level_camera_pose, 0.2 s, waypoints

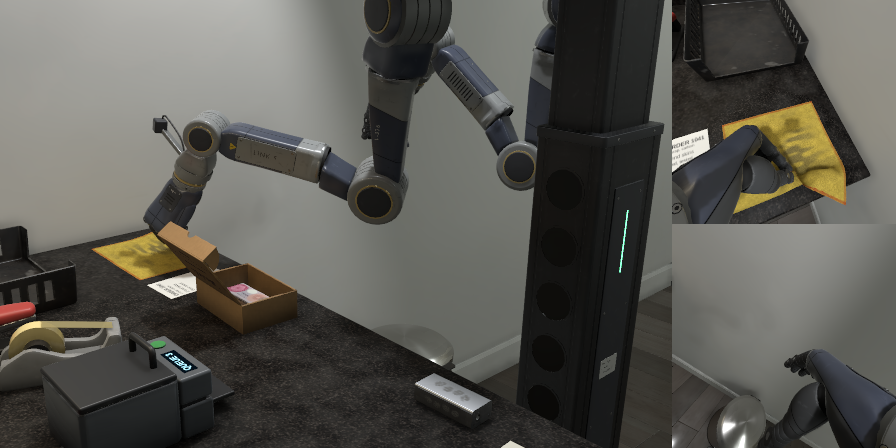R 106 327 1581, 0 100 0, -64 0 77, 96, tips 15 -12 123, 21 106 124, 4 106 125, -13 107 122, -28 104 102. L -303 452 1313, -1 76 65, 67 -48 56, 0, tips 13 -40 126, 17 -50 125, 6 -45 63, -10 -43 56, -22 -42 51. Camera 485, 0 31 95, 100 0 0
R526582645500600500436500577096t500500500i500500500m500500500r500500500l500500500 L424613578499576565567452556000t500500500i500500500m500500500r500500500l500500500

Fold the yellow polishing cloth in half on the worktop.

L416613572503573568565446554000t503478491i504520491
